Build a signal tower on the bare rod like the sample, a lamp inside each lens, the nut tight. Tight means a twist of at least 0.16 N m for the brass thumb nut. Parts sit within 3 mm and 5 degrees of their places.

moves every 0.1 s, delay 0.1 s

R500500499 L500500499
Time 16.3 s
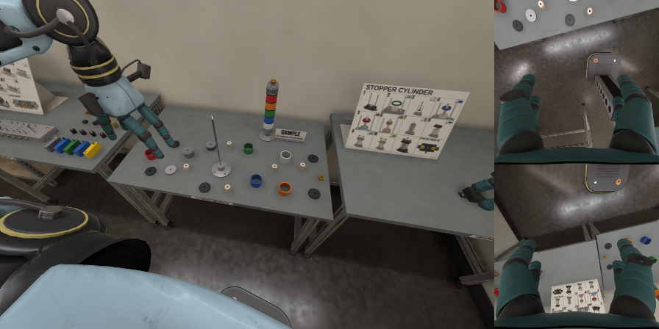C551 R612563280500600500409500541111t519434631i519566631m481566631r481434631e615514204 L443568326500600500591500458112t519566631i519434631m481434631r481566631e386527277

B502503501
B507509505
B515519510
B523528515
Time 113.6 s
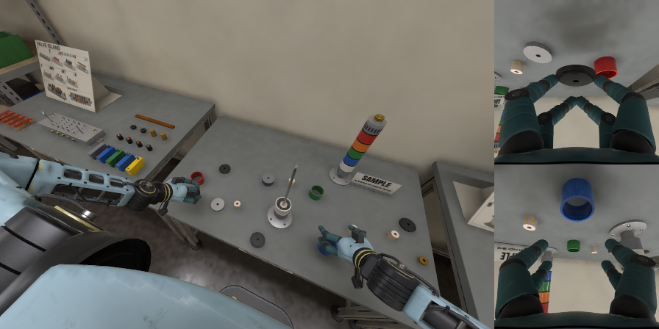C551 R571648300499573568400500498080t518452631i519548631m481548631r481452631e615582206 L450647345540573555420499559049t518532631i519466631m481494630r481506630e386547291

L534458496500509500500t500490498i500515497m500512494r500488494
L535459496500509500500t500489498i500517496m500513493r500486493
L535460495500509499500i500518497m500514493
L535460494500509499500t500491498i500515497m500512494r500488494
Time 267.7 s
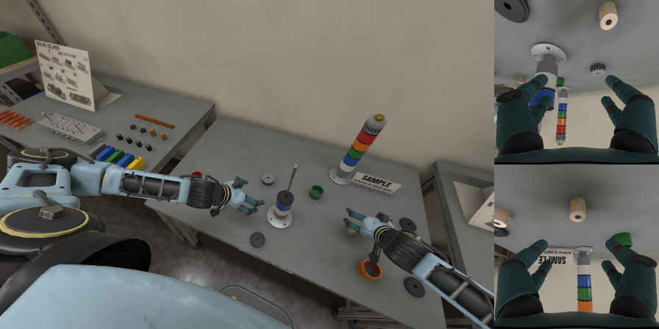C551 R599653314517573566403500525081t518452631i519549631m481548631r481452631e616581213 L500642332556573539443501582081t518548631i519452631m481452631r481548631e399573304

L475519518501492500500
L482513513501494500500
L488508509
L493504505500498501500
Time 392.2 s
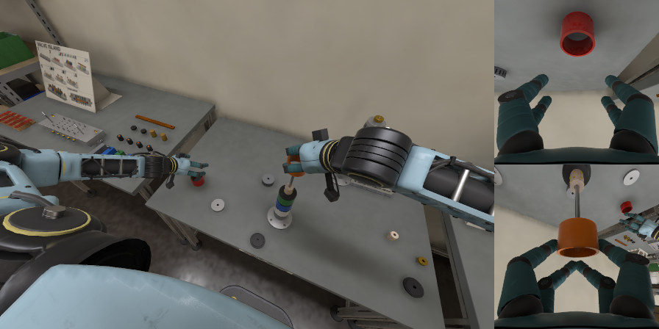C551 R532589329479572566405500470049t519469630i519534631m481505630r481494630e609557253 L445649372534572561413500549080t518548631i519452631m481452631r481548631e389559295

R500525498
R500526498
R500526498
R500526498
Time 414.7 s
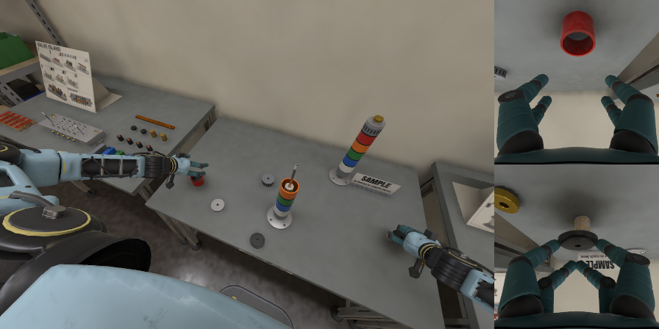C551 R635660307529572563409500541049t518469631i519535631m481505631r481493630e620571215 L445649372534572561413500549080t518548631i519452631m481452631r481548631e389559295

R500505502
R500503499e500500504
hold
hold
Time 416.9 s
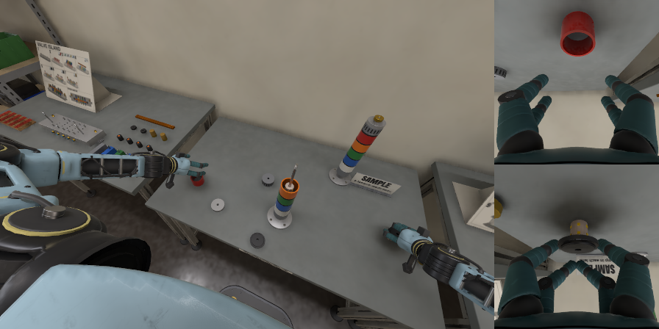C551 R635664308529572563409500541050t518469631i519535631m481506631r481493631e620573217 L445649372534572561413500549080t518548631i519452631m481452631r481548631e389559295

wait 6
Rt500504499i500493499m500495498r500505498
Rt500508499i500487498m500489495r500511495
R500499500t500513497i500480496m500483491r500517491
R500498499t500509498i500484497m500487493r500513493
R500497499t500505499i500490498m500492496r500508496
R500496499
R500496499
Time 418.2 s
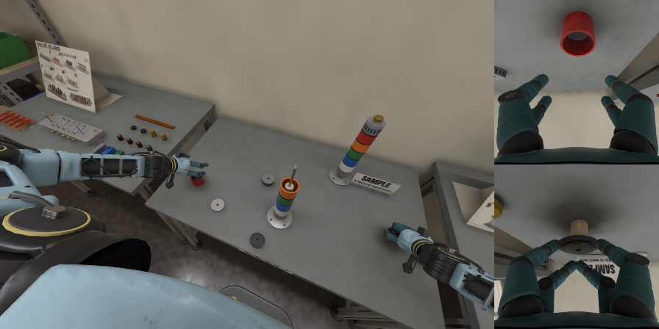C551 R635664308529572563409500541048t518470631i519535631m481505631r481493631e620572217 L445649372534572561413500549080t518548631i519452631m481452631r481548631e389559295

R500496499
hold
hold
hold
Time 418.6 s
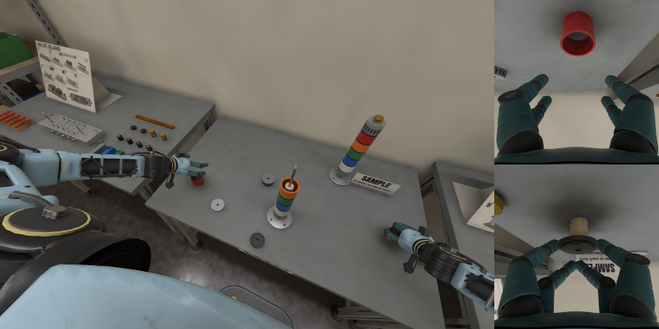C551 R635663308529572563409500541048t518470631i519535631m481505631r481493631e620572217 L445649372534572561413500549080t518548631i519452631m481452631r481548631e389559295

R500496499
R499492499
R497485500
R493479501
R485472502501499500500
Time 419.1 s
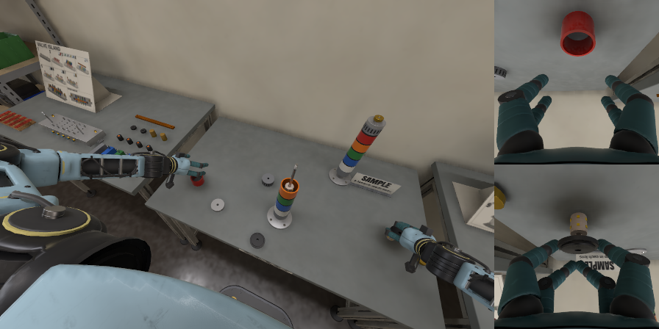C551 R634660308529572563409500541048t518470631i519535631m481505631r481493631e620571216 L445649372534572561413500549080t518548631i519452631m481452631r481548631e389559295

R477467503500497500500
R470465505500494500500t500507499i499489499m500491496r500509496
R468464505500492500500t500508499i499487498m500489495r500511495
R466466505500491500500t500509499i499485498m500488494r500513494
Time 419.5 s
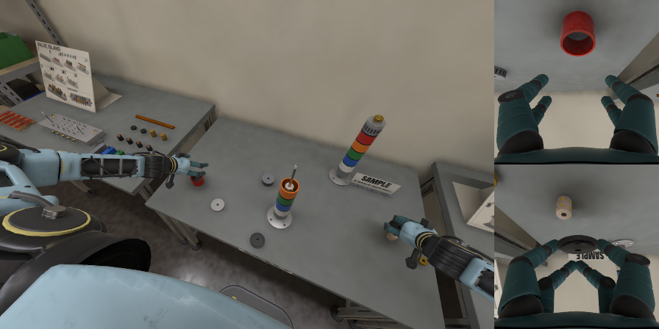C551 R627650309527572564407501538048t518470631i519535631m481505631r481493631e622566213 L445649372534572561413500549080t518548631i519452631m481452631r481548631e389559295

R466467504500490500500t500511498i499482497m500486492r500515493
R466468505500490500500t500512497i499480496m500484491r500516491
R467467505500489500500t500513497i499478495m500482490r500518490
R467467507501490500500i499478495e502487500
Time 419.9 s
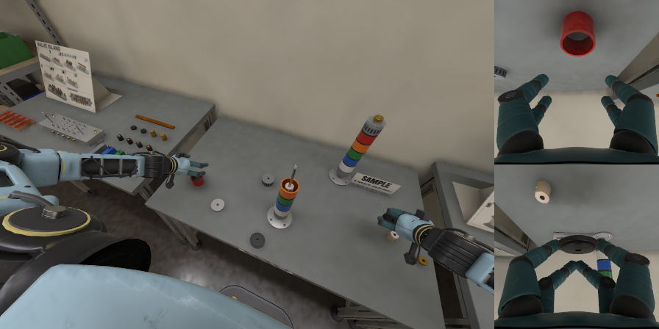C551 R614637311519572567403501526047t518470631i519534631m481504630r481494630e623561210 L445649372534572561413500549080t518548631i519452631m481452631r481548631e389559295

R468467507500490500500i499478495
R467466507500490501500i499478495
R466465507500489501500
R466465506500489501500
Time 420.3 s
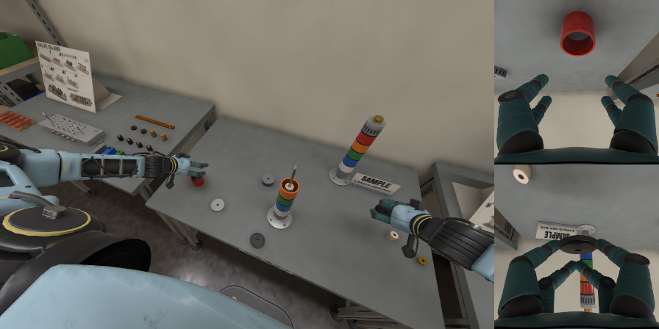C551 R604628314512572568401501516047t518470631i519534631m481504630r481494630e623558211 L445649372534572561413500549080t518548631i519452631m481452631r481548631e389559295

R466466506500489500500
R466466505500490500500
R466466505500490500500
R466467505500490500500t500511497i499480496m500484491r500516491
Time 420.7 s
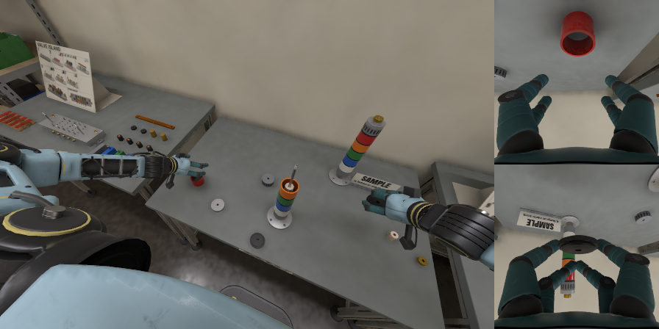C551 R592615316503572569400501503047t518470631i519534631m481504630r481494630e623554213 L445649372534572561413500549080t518548631i519452631m481452631r481548631e389559295

R466467506500490500500t500513497i499478495m500483490r500518490
R466467506501490500500t500511498i499481496m500485492r500515492
R465467506501490500500t500506499i499488498m500491495r500509495
R465466506500489500500t500505500i499490499m500493497r500508497
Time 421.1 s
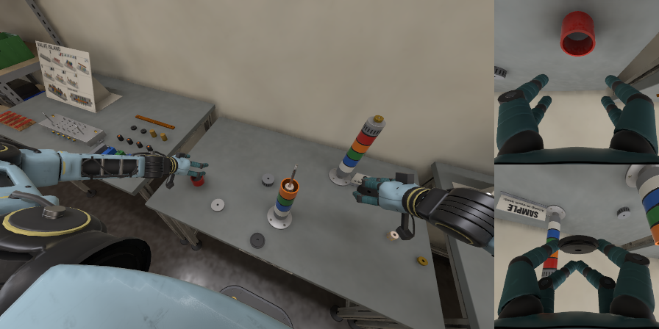C551 R582606318496572569400501493047t518470631i519534631m481505630r481494630e623552216 L445649372534572561413500549080t518548631i519452631m481452631r481548631e389559295

R466466506500489500500i499490499r500508497e498485518
R467466506500490500500i499490499
R467467506500490500500i499490499m500492496
R466468505500490500500
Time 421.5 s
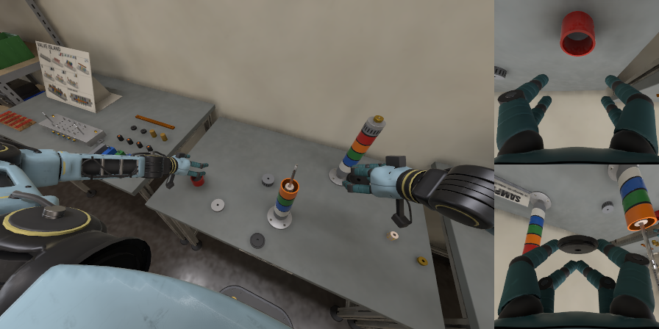C551 R569593321487572568402501480048t518469631i519534631m481505631r481493631e622547223 L445649372534572561413500549080t518548631i519452631m481452631r481548631e389559295

R465469506500490501500
R462474507500492501500
R459480508500494501500
R455487508e485488538
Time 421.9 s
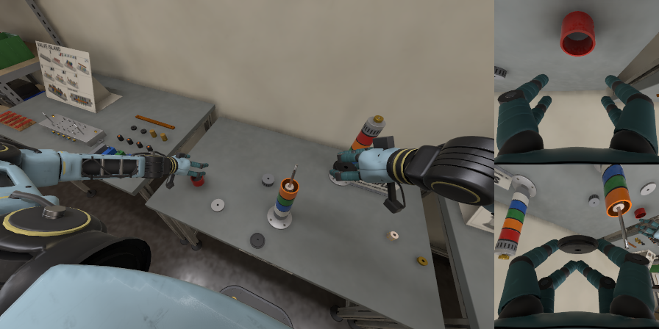C551 R556586325480572566405501470048t518469631i519534631m481505631r481493631e621545234 L445651372534572561413500548080t518548631i519452631m481452631r481548631e390560294

R454492508
R453496508
R454499508t500507499i499489499m500491496r500509496
R459503507i499490498m500492496r500508496
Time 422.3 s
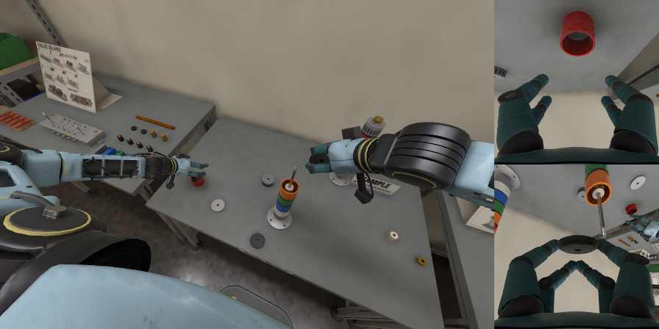C551 R541585328479573565405500469048t518469631i519534631m481505631r481493631e615542247 L445651372534572561413500548080t518548631i519452631m481452631r481548631e390561294

R468506505t500508498i499488498m500490495r500510495
R480508502t500509498i499486498m500488494r500512494
R491508499t500510498i499484497m500486493r500514493
R498506498t500505499i499490499m500492497r500508497
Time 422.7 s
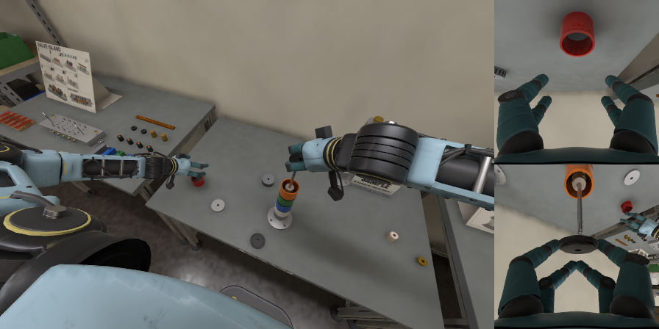C551 R532588326480572566404501470048t518470631i519534631m481505631r481494630e609544250 L446652371535572560413500550080t518548631i519452631m481452631r481548631e389561293

Ri499490499
Ri499490499m500492496
Ri499490499r500508496
Ri499490499
Ri499490499
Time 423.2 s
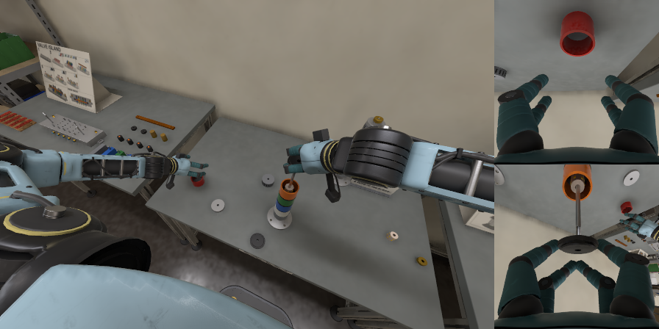C551 R532588329479572566405500469048t518469631i519534631m481505631r481493631e610543255 L445651372534572561413500548080t518548631i519452631m481452631r481548631e390561294

Ri499490498
R501499498i499490498
R502499498i499490498
Ri499491499
Rt500506499i499491499
Ri498491499
Ri498490499
Ri498490499
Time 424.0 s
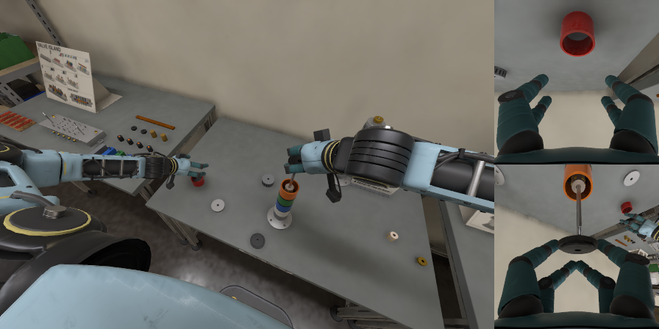C551 R532588329479572566405500469048t518469631i519534631m481505631r481493631e610543254 L445651372534572561413500548080t518548631i519452631m481452631r481548631e390561294

Ri498490499
Ri498490499
Ri498490499
Ri498490499
Ri498490498
Ri498490498
Ri498490498
Ri498491499
Ri498491499
Ri498491499
Ri498490499
R500500498i498490499
R500501498i498490499
R500502498i498490499
R500502498i498490499
R499502498i498490499
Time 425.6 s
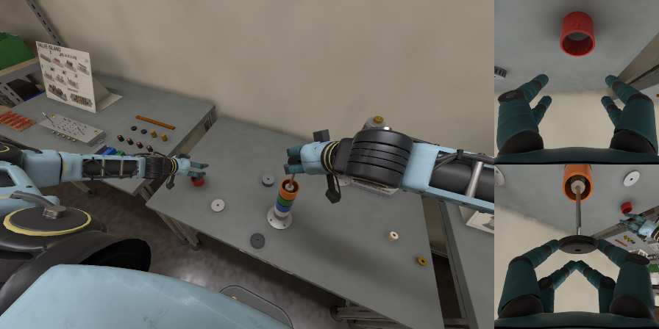C551 R532588329479572566405500469048t518469631i519534631m481505631r481493631e610544254 L445651372534572561413500548080t518548631i519452631m481452631r481548631e390561294

R499502498i498490499
Ri498490499
Ri498490499
Ri498490498
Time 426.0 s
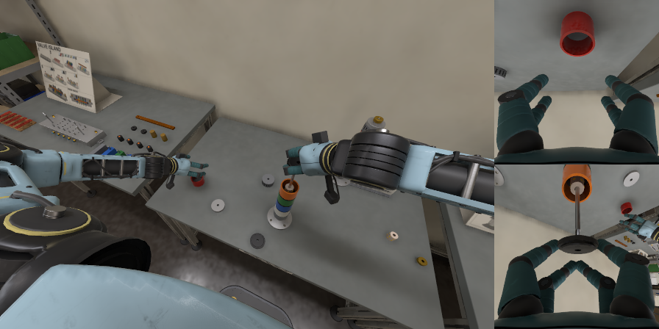C551 R532589329479572566405500469048t518469631i519534631m481505631r481493631e610544255 L445651372534572561413500548080t518548631i519452631m481452631r481548631e390561294

Ri498490498
Ri498490498
Ri498491499
Ri498491499
Ri498491499
Ri498490499
Ri498490499
Ri498490499
Ri498490499
R501500499i498490499
Ri498490499
R501501499i498490499
R500501499i498490499
R500501499i498490499
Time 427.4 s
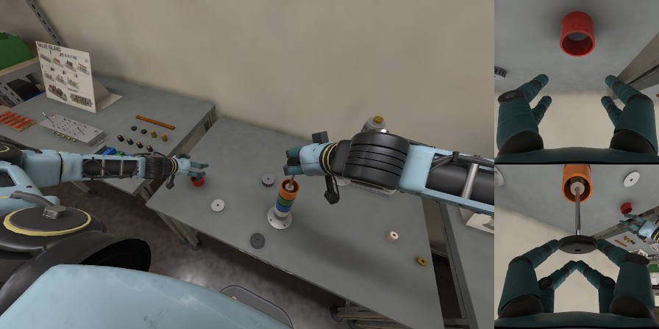C551 R532589329479572566405500469048t518469631i519534631m481505631r481493631e610544255 L445651372534572561413500548080t518548631i519452631m481452631r481548631e390561294

Ri498490498
Ri498490498
Ri498490498
Ri498491499
Ri498491499
Ri498491499
Ri498490499
Ri498490499
Ri498490499
Ri498490499
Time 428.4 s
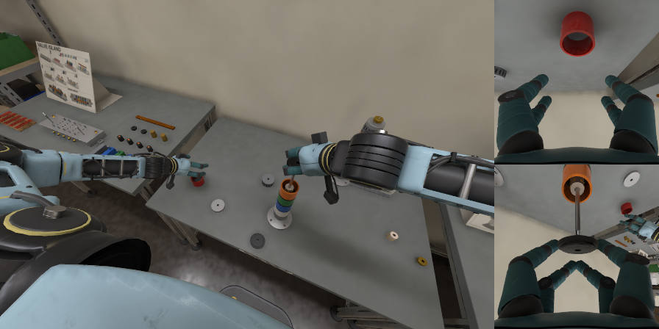C551 R532590329479572566405500469048t518469631i519534631m481505631r481493631e610544255 L445651372534572561413500548080t518548631i519452631m481452631r481548631e390561294

Ri498490499
Ri498490499
R500500499i498490499
R500501499i498490499
R500502499i498490499
R500503498i497490498
R501503498i497490498
R501503498i497490498
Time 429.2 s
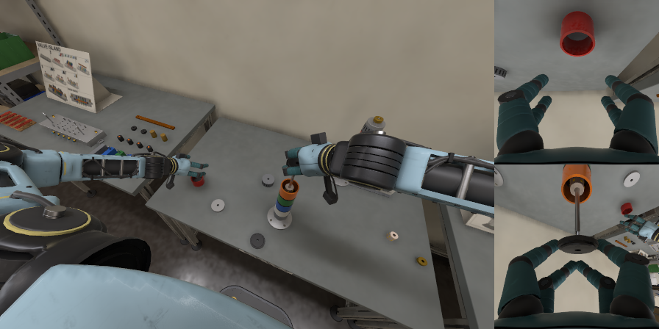C551 R532590329479572566405500469048t518469631i519534631m481505631r481493631e610545255 L445651372534572561413500548080t518548631i519452631m481452631r481548631e390561294

R501503499i497491499
R500504499i497491499
R500504499i497491499
R500504498i497490499
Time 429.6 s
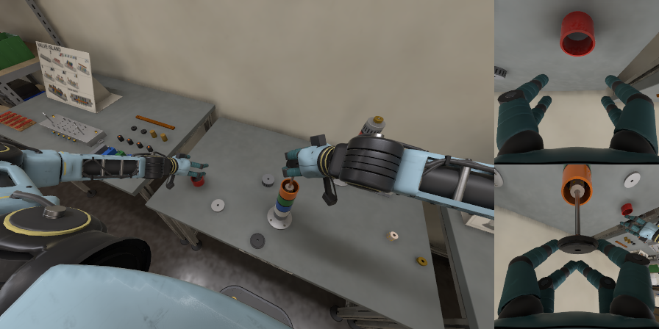C551 R532592329479572566405500469048t518469631i519534631m481505631r481493631e610546255 L445651372534572561413500548080t518548631i519452631m481452631r481548631e390561294

R501504498i497490499
R501504498i497490499
R501504499i497490499e498499501
R500504499i497490499
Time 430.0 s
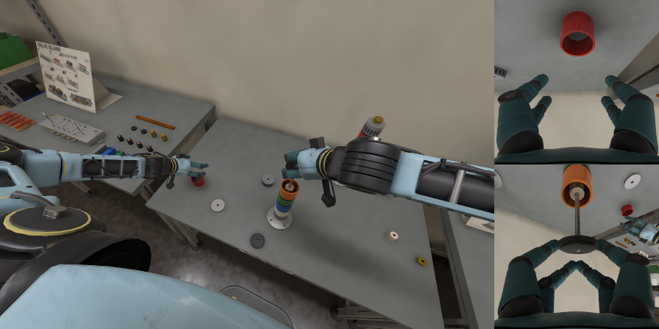C551 R532594329479572566405500469048t518469631i519534631m481505631r481493631e610546255 L445651372534572561413500549080t518548631i519452631m481452631r481548631e390561294

R500503498i497490499
R501503498i497490499
Ri497490499
R501502498i497490499
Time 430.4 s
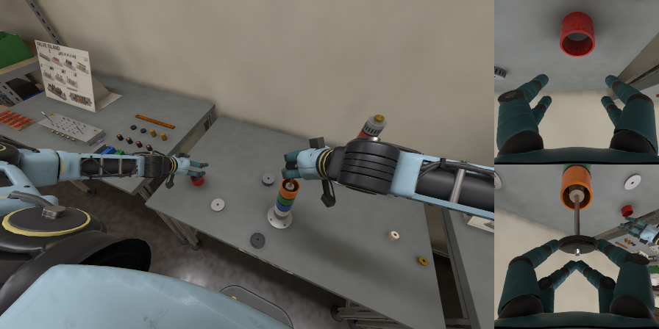C551 R531592328479572566405500470048t518469631i519534631m481505631r481493631e609543254 L445649372534572561413500549080t518548631i519452631m481452631r481548631e389559294

Ri497490499
Ri497490498
Rt501506499i497490498
Ri497490498
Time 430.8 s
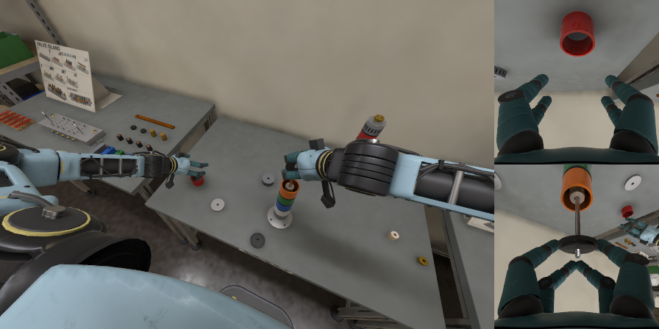C551 R532593328479572566405500470048t518469631i519534631m481505631r481493631e609544254 L445649372534572561413500549080t518548631i519452631m481452631r481548631e389559295

Ri497491499
R501501498i497491499
R501504498i497491499
R501509498i497490499
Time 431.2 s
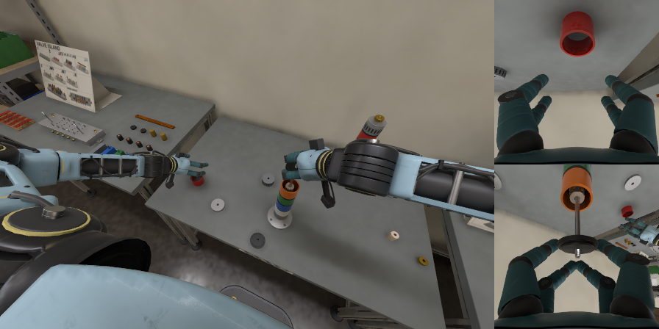C552 R531597326479572566405500469048t519469631i519534631m481505631r481493631e608548252 L444653369534572561413500548080t518548631i519452631m481452631r481548631e388563290

R501514499i497490499
R501517499i497490499
R501520498i498490499
R500521498i498490499
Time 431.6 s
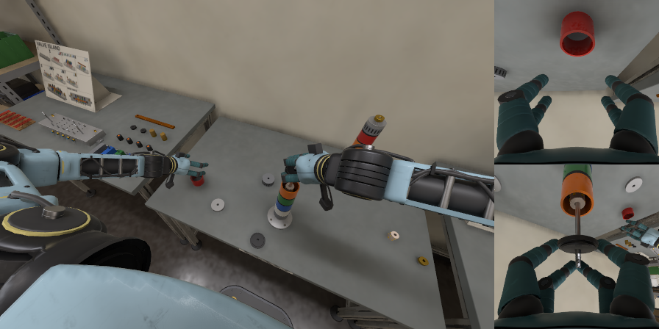C551 R532598328479572566405500470048t519470631i519535631m481505631r481493631e609547254 L445649372534572561413500549080t518548631i519452631m481452631r481548631e389559294

R500521498i498490498
R500521498i498490498
R500521498i498490498
R500520498i498490499
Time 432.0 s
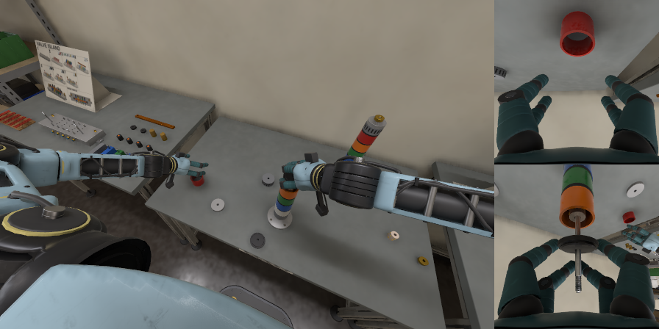C551 R532605328479572566405500470048t519470631i519534631m481505631r481493631e608551255 L445649372534572561413500549080t518548631i519452631m481452631r481548631e389559294

R501518498i498490499
R501514498i498490499
R500510498i498490499
Ri498490499
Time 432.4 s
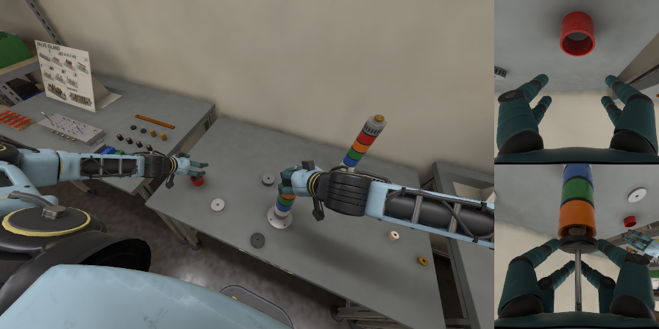C552 R531615326478572566405500469048t519470631i519535631m481505631r481493631e608559253 L444653369534572561413500548080t518548631i519452631m481452631r481548631e388563290

Ri498490499
Ri499490499
Ri499490499
Ri499490499
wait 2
R501501499
R501502499
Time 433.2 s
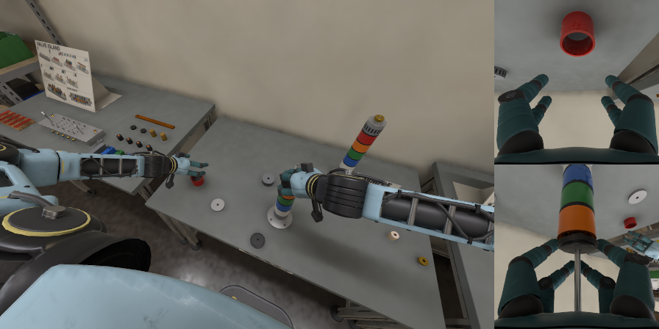C552 R530616326479572566405500469048t519470631i519534631m481505631r481493631e607559253 L444653369534572561413500548080t518548631i519452631m481452631r481548631e388563290

hold
R500502498
R500502499
R500503499
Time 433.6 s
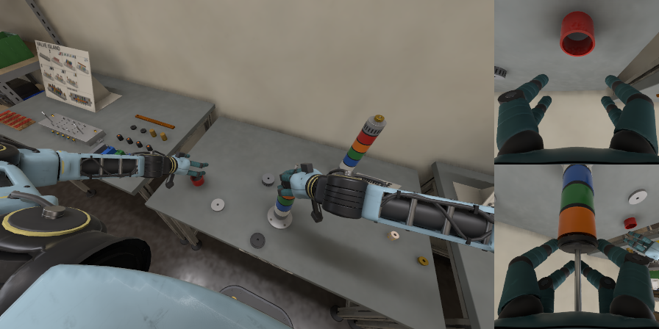C551 R531613328479572566405500470048t519470631i519534631m481505631r481493631e608555255 L445649372534572561413500549080t518548631i519452631m481452631r481548631e389559295

R501503499
R501503499
R501499499t499507499i500489498m500490495r500510495
Rt499508499i500487498m500489495r500511495
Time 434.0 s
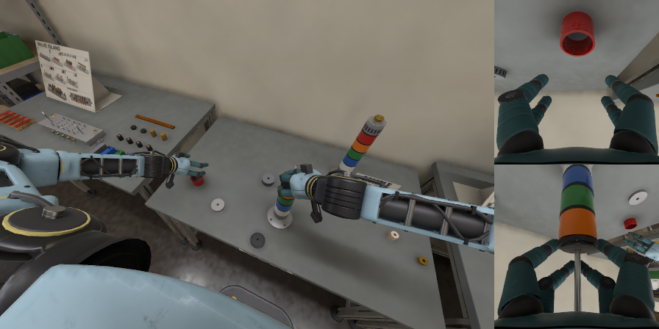C551 R532613329479572566405500470047t519470631i519534631m481505631r481493631e608556255 L445649372534572561413500549080t518548631i519452631m481452631r481548631e389559295

hold
hold
hold
hold
Rt500505499i500491499m500493497r500507497
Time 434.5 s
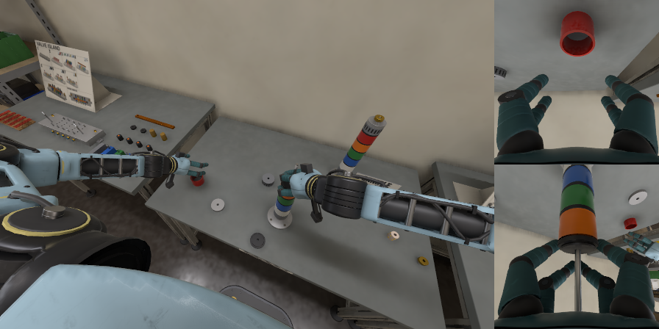C552 R531617326479572566405500469047t518470631i519534631m481504630r481494630e607560253 L444653369534572561413500548080t518548631i519452631m481452631r481548631e388563290

Rt500502500i500497500m500498499r500502499
Rt500499500i500501500m500501500r500499500
Rt500496500i500503500m500503500r500497500
Rt500495500i500505500m500506500r500494500
Rt500481500i500519500m500530501r500470501
Rt500479500i500522500m500540501r500461501
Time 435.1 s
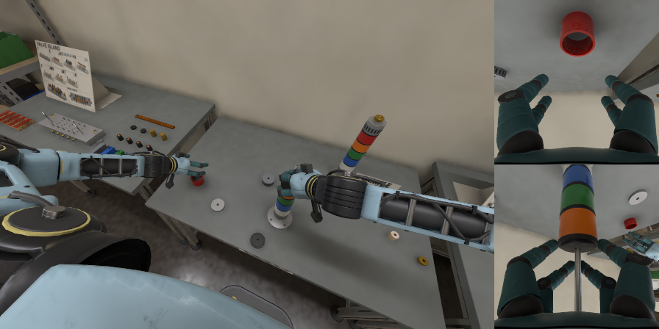C551 R532613328479572566405500470062t518462631i519541631m481513631r481485631e608556255 L445649372534572561413500549080t518548631i519452631m481452631r481548631e389559295

Rt500487500i500514500m500534500
Rt500499500i500503500r500481499
Ri500495500m500509499
Ri500494499
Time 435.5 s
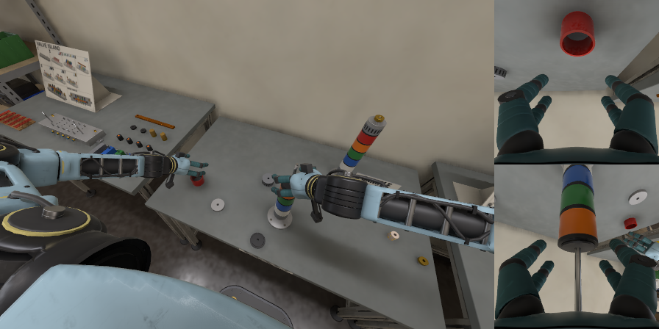C551 R532613328479572566405500470085t518451631i519553632m481546632r481453631e608556255 L445649372534572561413500549080t518548631i519452631m481452631r481548631e389559295

hold
hold
Ri500499500
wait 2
R501499495
R502499491
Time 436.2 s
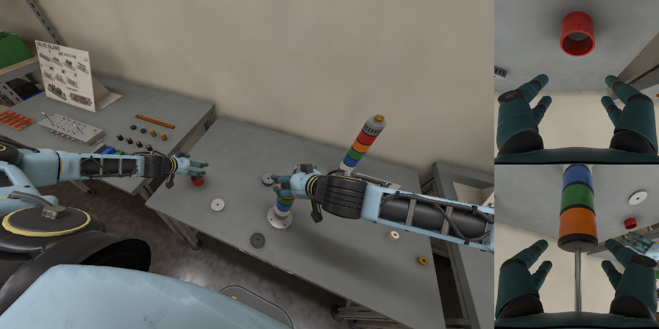C551 R532613328479572566405500470080t518452632i519548631m481548631r481452631e608556255 L445649372534572561413500549080t518548631i519452631m481452631r481548631e389559295

R505498483
R507497476
R511496466
R514496459
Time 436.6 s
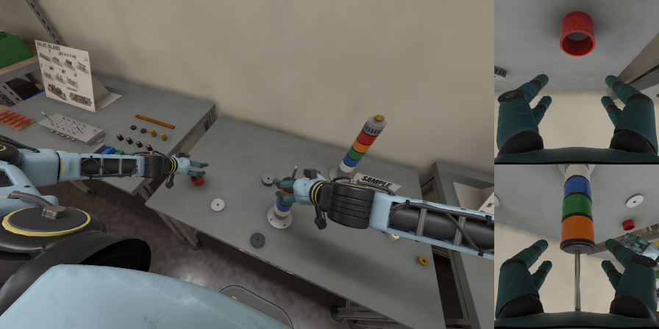C552 R533616319479572566405500469080t518452632i519548631m481548631r481452631e611560249 L444653369534572561413500548080t518548631i519452631m481452631r481548631e388563290

R522499460500503500500
R529504465500506500500
R536511477500509500500
R541516488500510500500
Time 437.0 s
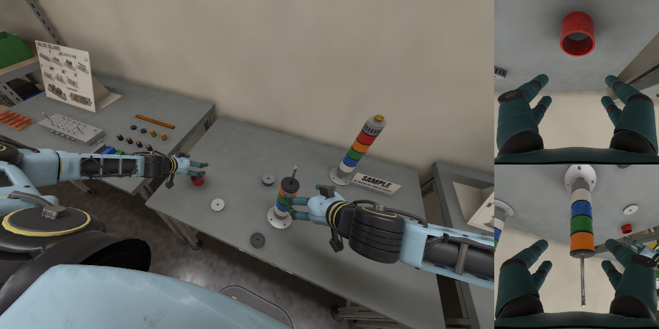C551 R542613310483572567403500475080t518452632i519548631m481548631r481452631e618557239 L445649372535572561413500549080t518548631i519452631m481452631r481548631e389559295

R543520495500511500500
R545520497500511499500e509503472
R544520497500511499500e507502474
R544520498500510500500
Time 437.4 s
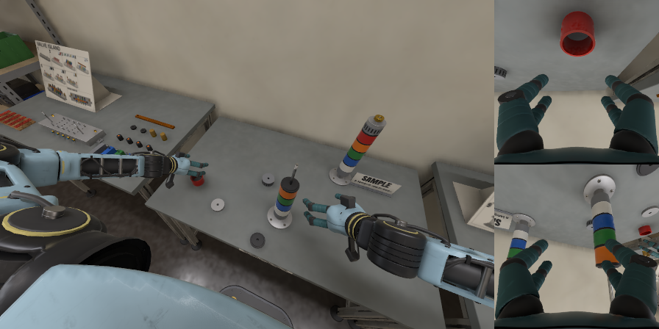C551 R555618309490572569401501485080t518452632i519548631m481548631r481452631e620558231 L445649372534572561413500549080t518548631i519452631m481452631r481548631e389559295

R544520498500510500500
R545521498500510500500
R545520498500511500500
R544521498500511500500
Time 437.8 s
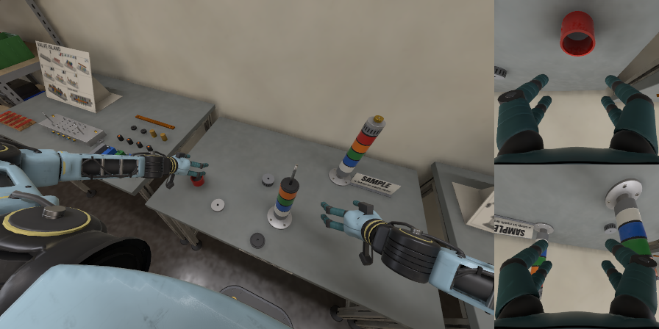C551 R571627309499572569400500498080t518452632i519548631m481548631r481452631e622560220 L445649372534572561413500549080t518548631i519452631m481452631r481548631e389559295

R544521498500511500500
R544521498500511499500
R543521498500510500500
R544522498500511500500
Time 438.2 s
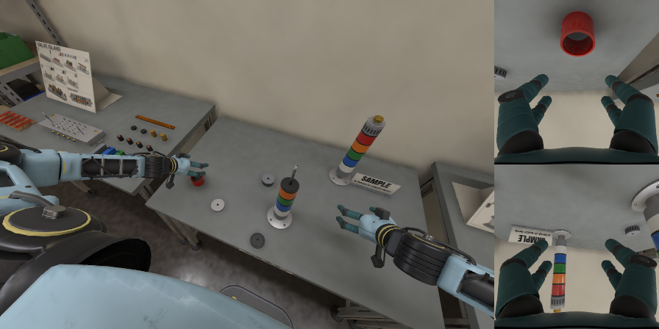C551 R586634309507572569401500510080t518452632i519548631m481548631r481452631e623561215 L445649372534572561413500549080t518548631i519452631m481452631r481548631e389559295

R544522498500510500500
R544521497500511500500
R545520497500511500500
R545519498500511499500
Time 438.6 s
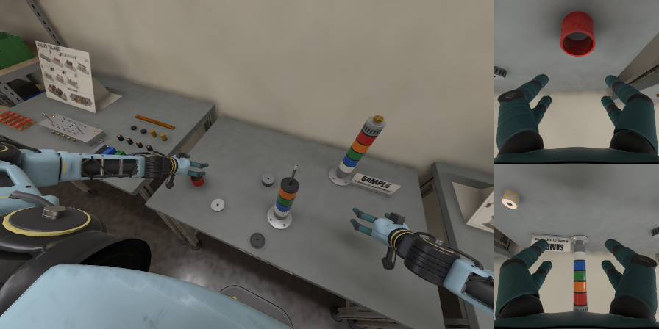C551 R601641309515572568403500522080t518452632i519548631m481548631r481452631e622563213 L445649372534572561413500549080t518548631i519452631m481452631r481548631e389559295

R545519499500510499500e500502503
R544519499500510500500
R543520500500510500500
R542521500500511500500
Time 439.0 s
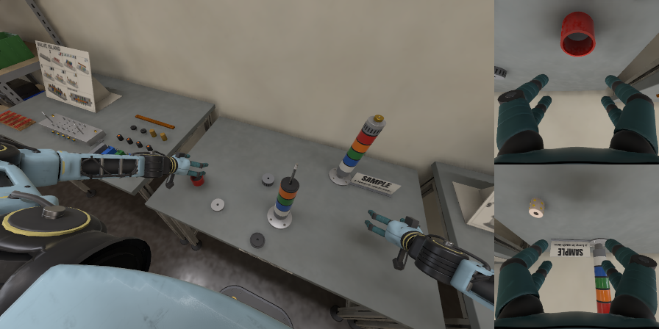C551 R616648309523572565406500533080t518452632i519548631m481548631r481452631e622563213 L445649372534572561413500549080t518548631i519452631m481452631r481548631e389559295

R542522499500511500500
R541523498500511500500
R537527498500510500500
R530532498500509499500
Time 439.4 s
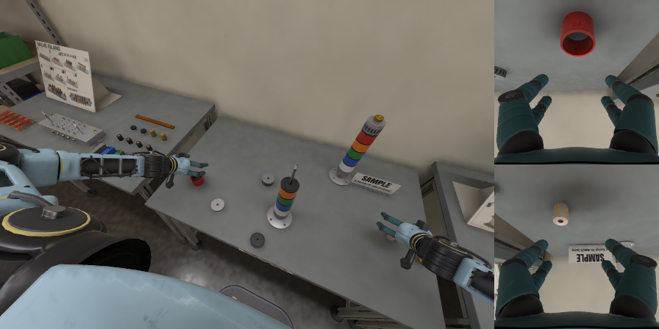C551 R630655309531572562410500545080t518452632i519548631m481548631r481452631e621566216 L445648372534572561413500549080t518548631i519452631m481452631r481548631e389559295

R519534499
R509532499
R503524499
R500516498
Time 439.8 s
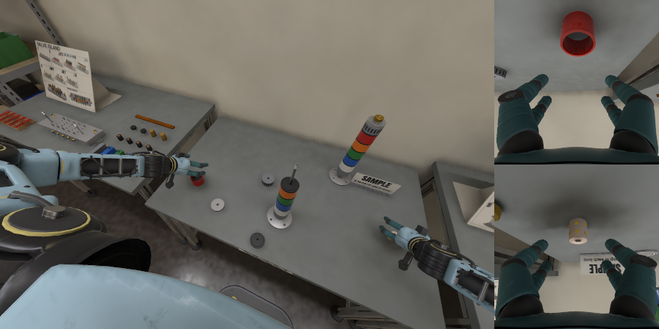C551 R635666309534572561413500549080t518452632i519548631m481548631r481452631e619573220 L445648372534572561413500549080t518548631i519452631m481452631r481548631e389559295

R499508498
hold
R499501499
hold
